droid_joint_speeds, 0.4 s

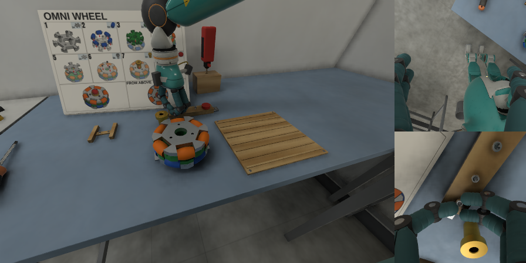R joints 74 62 -81 93 -96 71 45, 475 -266 16, 0 -1 -100, -100 -6 0, 1, tips 0 -11 129, 12 9 131, -12 6 130. L joints 127 79 -78 102 -54 109 -33, 362 239 451, 0 0 -100, 0 -100 0, 126, tips 0 75 145, 12 -74 147, -12 -74 147. Torso joints 482. Base. Head -46 41. Camera 167 -60 246, 53 -54 -65, -71 -70 0

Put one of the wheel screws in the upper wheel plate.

[0.10, 0.10, 0.06, 0.11, 0.09, 0.12, 0.01, 1.00, 0.000, 0.000, 0.000, 0.000, 0.000, 0.000, 0.000, 0.000, 0.000, 0.00, 0.00, 0.00, 0.00, 0.00, 0.00, 0.00, 0.00, 0.000, 0.000, 0.000, 0.000, 0.000, 0.000, 0.000, 0.000, 0.000, 0.000, 0.000, 0.000, 0.000, 0.00, 0.00]
